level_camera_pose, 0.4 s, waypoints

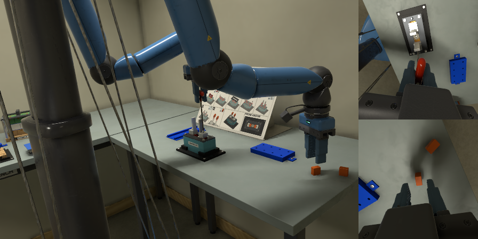R 359 381 823, 0 100 0, 24 0 -97, 34. L 53 227 1058, 0 100 0, 98 -1 22, 16. Base. Camera 1238, -3 27 96, 99 10 0
R590595456500600500524500403034 L513557514500600500598499522016 B500500500

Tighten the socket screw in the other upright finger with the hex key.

R589595456 L513557514500600500599500514009
